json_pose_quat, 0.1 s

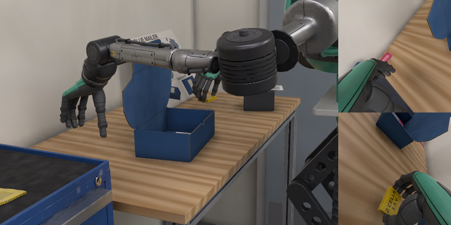R 542 -372 54, 24 -3 -97, 16 99 1, 55, tips 15 11 124, 21 82 125, 4 82 126, -13 76 121, -27 78 110. L 527 373 152, 3 -1 -100, -93 37 -3, 89, tips 15 5 125, 21 -99 125, 4 -99 125, -12 -99 121, -27 -98 106. Base. Camera -150 1273 484, 45 -86 -26, -89 -45 -3
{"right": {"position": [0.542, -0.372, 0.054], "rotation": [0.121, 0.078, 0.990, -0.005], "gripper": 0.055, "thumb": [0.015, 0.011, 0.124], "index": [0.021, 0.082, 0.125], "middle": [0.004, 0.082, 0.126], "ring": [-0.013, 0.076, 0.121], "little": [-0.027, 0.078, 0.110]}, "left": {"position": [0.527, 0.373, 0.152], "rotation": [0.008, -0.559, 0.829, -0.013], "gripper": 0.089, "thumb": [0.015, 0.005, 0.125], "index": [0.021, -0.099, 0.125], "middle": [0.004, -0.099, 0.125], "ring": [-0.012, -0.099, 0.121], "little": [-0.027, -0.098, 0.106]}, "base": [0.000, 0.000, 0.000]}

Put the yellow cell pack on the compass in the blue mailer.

{"right": {"position": [0.534, -0.318, 0.076], "rotation": [0.121, 0.061, 0.991, -0.003], "gripper": 0.040, "thumb": [0.015, 0.026, 0.123], "index": [0.021, 0.074, 0.125], "middle": [0.004, 0.075, 0.125], "ring": [-0.012, 0.074, 0.121]}, "left": {"position": [0.527, 0.374, 0.152], "gripper": 0.090, "thumb": [0.015, 0.006, 0.124], "little": [-0.028, -0.099, 0.105]}}
